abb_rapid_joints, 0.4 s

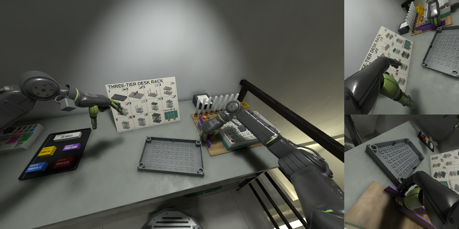R joints 53 39 -51 74 95 -86 -78, 492 -201 43, 0 0 -100, -21 98 0, 6, tips 15 35 124, 24 56 126, 6 57 125, -10 40 66, -22 39 60. L joints 74 72 -58 113 92 -70 0, 452 271 246, 0 0 -100, -77 64 0, 96, tips 15 12 123, 23 -106 124, 6 -106 125, -10 -40 66, -21 -39 60. Torso joints 379. Base. Head 0 43. Camera 107 -1 593, 73 0 -68, 0 -100 0
T_ROB_R: MoveAbsJ [52.6,38.6,-51.0,74.0,95.3,-85.7,-78.0], vmax, fine, tool0;
T_ROB_R: g_MoveTo 6.1;
T_ROB_R: Set_thumb [15.3,35.5,124.4];
T_ROB_R: Set_index [23.8,55.9,125.8];
T_ROB_R: Set_middle [6.2,57.3,125.4];
T_ROB_R: Set_ring [-9.7,40.0,66.3];
T_ROB_R: Set_little [-21.5,39.1,59.8];
T_ROB_L: MoveAbsJ [73.7,72.0,-58.0,113.3,92.0,-70.1,0.2], vmax, fine, tool0;
T_ROB_L: g_MoveTo 96.0;
T_ROB_L: Set_thumb [15.1,12.3,123.0];
T_ROB_L: Set_index [23.2,-105.5,124.3];
T_ROB_L: Set_middle [5.9,-106.1,125.3];
T_ROB_L: Set_ring [-9.8,-40.2,66.3];
T_ROB_L: Set_little [-20.9,-38.7,59.9];
Set_torso [379.1];
Set_base [0.0,0.0,0.0];
Set_head [0.0,42.9];

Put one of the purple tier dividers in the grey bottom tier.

T_ROB_R: g_MoveTo 0.0;
T_ROB_R: Set_thumb [15.3,40.5,124.4];
T_ROB_R: Set_index [23.8,49.9,125.8];
T_ROB_R: Set_middle [6.3,53.2,124.5];
T_ROB_R: Set_ring [-10.5,40.1,66.3];
T_ROB_R: Set_little [-21.2,38.4,59.4];
T_ROB_L: Set_thumb [15.0,12.0,123.1];
T_ROB_L: Set_index [22.6,-105.6,124.3];
T_ROB_L: Set_middle [5.5,-106.2,125.3];
T_ROB_L: Set_ring [-9.5,-40.4,66.1];
T_ROB_L: Set_little [-20.7,-38.7,59.7];
Set_base [0.0,-0.2,0.0];
Set_head [0.1,42.9];
